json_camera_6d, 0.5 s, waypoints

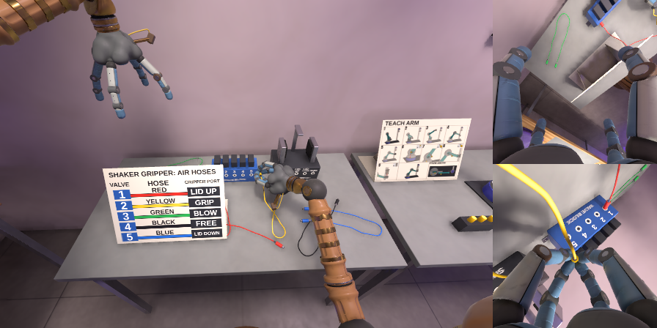R 64 42 924, -58 -17 79, -23 -90 -36, 9, tips 0 -16 177, 14 6 175, -1 13 175, -12 -1 174. L -362 -222 667, 0 72 69, 100 -3 3, 195, tips 0 110 179, 110 0 179, 0 -110 179, -110 0 179. Base. Camera 781, 0 -72 -70
{"right": {"position": [0.064, 0.042, 0.924], "rotation": [-0.779, 0.392, -0.489, -0.227, -0.904, -0.363], "gripper": 0.009, "thumb": [0.000, -0.016, 0.177], "index": [0.014, 0.006, 0.175], "middle": [-0.001, 0.013, 0.175], "ring": [-0.012, -0.001, 0.174]}, "left": {"position": [-0.362, -0.222, 0.667], "rotation": [-0.037, -0.693, 0.720, 0.999, -0.025, 0.027], "gripper": 0.195, "thumb": [0.000, 0.110, 0.179], "index": [0.110, 0.000, 0.179], "middle": [0.000, -0.110, 0.179], "ring": [-0.110, 0.000, 0.179]}, "base": [0.000, 0.000, 0.000]}

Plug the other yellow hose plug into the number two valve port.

{"right": {"position": [0.009, 0.050, 0.936], "rotation": [-0.834, 0.383, -0.398, -0.240, -0.900, -0.364], "gripper": 0.000, "thumb": [0.000, -0.013, 0.176], "index": [0.003, 0.005, 0.170], "middle": [0.000, 0.005, 0.171], "ring": [-0.004, 0.000, 0.170]}, "left": {"position": [-0.362, -0.222, 0.666], "rotation": [-0.037, -0.694, 0.719, 0.999, -0.024, 0.028], "gripper": 0.195, "thumb": [0.000, 0.110, 0.179], "index": [0.110, 0.000, 0.179], "middle": [0.000, -0.110, 0.179], "ring": [-0.110, 0.000, 0.179]}, "base": [0.000, 0.000, 0.000]}
